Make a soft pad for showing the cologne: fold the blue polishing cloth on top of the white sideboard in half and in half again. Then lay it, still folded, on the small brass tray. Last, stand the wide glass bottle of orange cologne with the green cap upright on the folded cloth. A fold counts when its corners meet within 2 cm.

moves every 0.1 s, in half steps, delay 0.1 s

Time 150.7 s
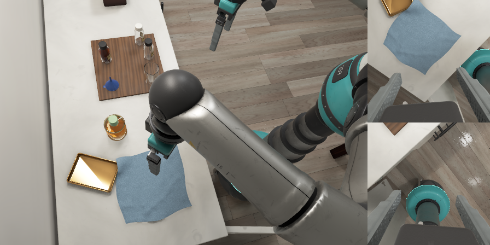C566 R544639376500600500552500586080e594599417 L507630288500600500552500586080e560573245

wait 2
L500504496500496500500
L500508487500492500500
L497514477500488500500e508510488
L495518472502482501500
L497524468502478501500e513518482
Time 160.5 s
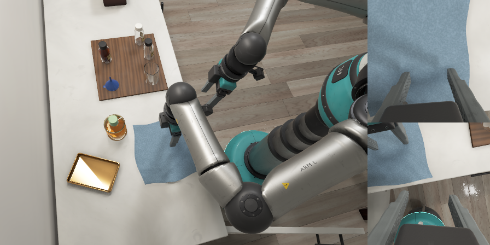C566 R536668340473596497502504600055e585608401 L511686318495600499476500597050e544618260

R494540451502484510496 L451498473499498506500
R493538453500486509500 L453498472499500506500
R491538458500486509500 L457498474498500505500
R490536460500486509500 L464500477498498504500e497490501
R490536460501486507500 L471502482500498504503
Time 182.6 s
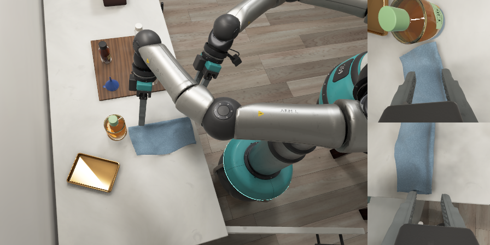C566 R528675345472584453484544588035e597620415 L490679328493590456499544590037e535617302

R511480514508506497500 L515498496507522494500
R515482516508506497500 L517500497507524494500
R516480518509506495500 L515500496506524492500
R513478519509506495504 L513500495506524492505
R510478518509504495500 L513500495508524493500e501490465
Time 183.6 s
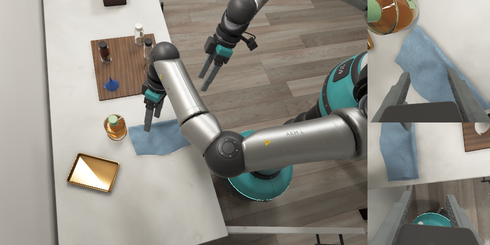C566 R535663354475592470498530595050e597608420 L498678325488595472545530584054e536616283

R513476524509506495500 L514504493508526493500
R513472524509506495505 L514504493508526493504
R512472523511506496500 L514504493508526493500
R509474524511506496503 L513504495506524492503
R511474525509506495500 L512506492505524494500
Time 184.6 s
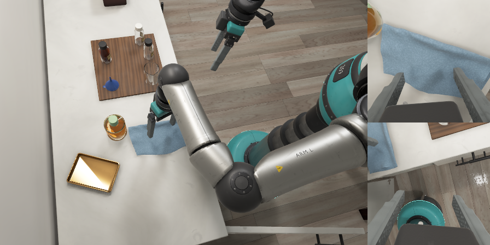C566 R541649367481597489511513599070e599596422 L505681322492599490582512556071e540615268

R510484516508504497500 L507506494505520494500
R508486517506506496503 L506508496505518494504
R507486519506504496500 L508510497504518495500
R505488518506504496500 L506510496506518496500
R505490513506504496500 L506508496506516496500
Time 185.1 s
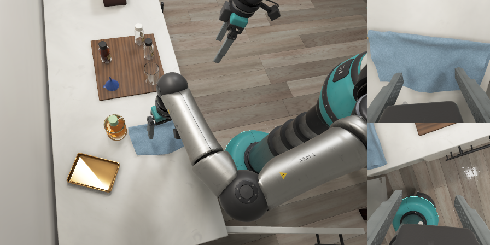C566 R544645372484599497516506599076e600591422 L507683320497600496592505539075e541615264

R504492511506504496504 L504508495504514495503
R502492510505502498500 L503508497502512496500
R502492510504502500500 L503508497502510496500
R502496505503502499500 L503504499503506499500
hold
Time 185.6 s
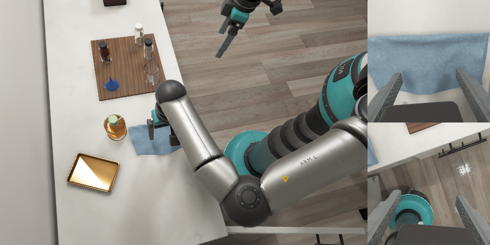C566 R545642375486599502519500598080e600589422 L508685319500600500596500527078e542615262

L500500500500500500500
hold
L500502500
L498508499
L498514499
L498520499
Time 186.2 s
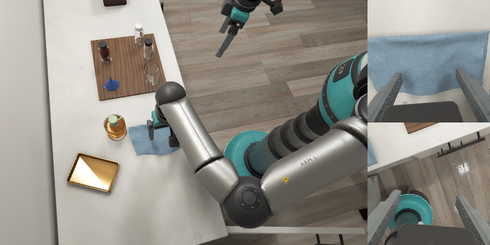C566 R545642375486599503519500598080e599589422 L508686319500600500596500526078e543615262

L498522499
L498520499
L498516499498500499500
hold
hold
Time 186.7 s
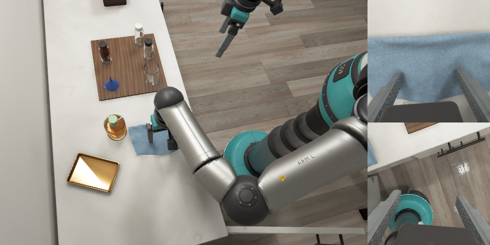C566 R545642375486599503519500598080e599589422 L508691319500600500596500526078e543617263

hold
L500502500
L500506500
L500508500
L500508500
L500506500
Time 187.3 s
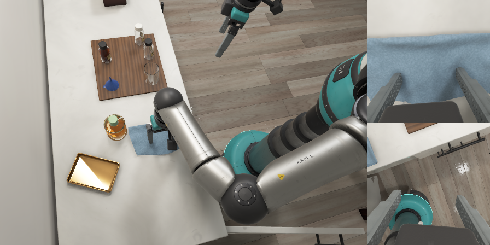C566 R545642375486599503519500598080e599589422 L508692319501600499596500526078e543618263

L500508500
hold
hold
L500508500500500500490
L500508500500500500490
L500508500500500500497
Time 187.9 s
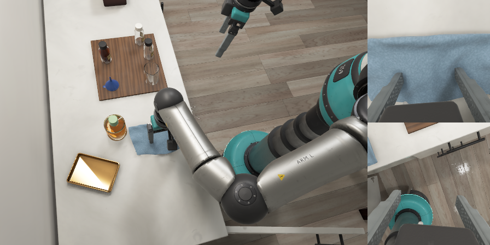C566 R545642375486599503519500598080e599589422 L508692319500600500596500526070e543618263

L501508498500500500504
L501506498
hold
L501508498500500500492
hold
hold
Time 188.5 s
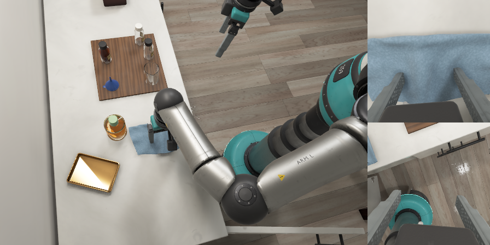C566 R545642375486599503519500598080e599589422 L507692319500600500596500526067e543618263

L501508498498500499503
L501508498498500499497
hold
hold
hold
L501506498500500500493
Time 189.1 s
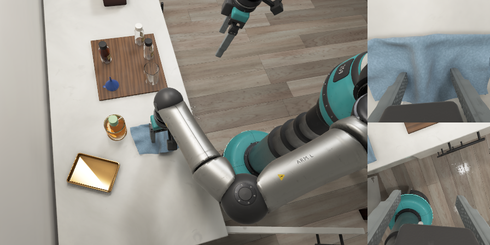C566 R545642375486599503519500598080e599589422 L507692319500600500596500526062e543618263

L501508498
L501508498500500500503
hold
L501508498498500499496
L501508498498500499490
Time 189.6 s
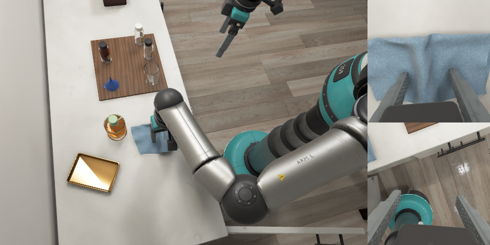C566 R545642375486599503519500598080e599589422 L507692319500600500597500526058e543618263

hold
L501506498500500500505
L501508498
hold
L501508498500500500490
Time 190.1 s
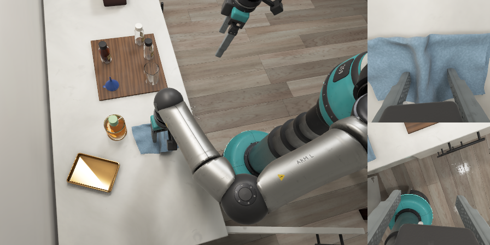C566 R545642375486599503519500598080e599589422 L507692319500600500597500526053e543618263

L501508498500500500490
L501508498498500499494
L501508498498500499505
L501508498500500500496
L501508498500500500490
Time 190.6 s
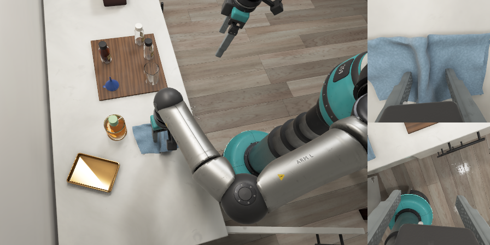C566 R545642375486599503519500598080e599589422 L507692319500600500597500526048e543618264

L501506498500500500495
L501508498498500499505
hold
hold
hold
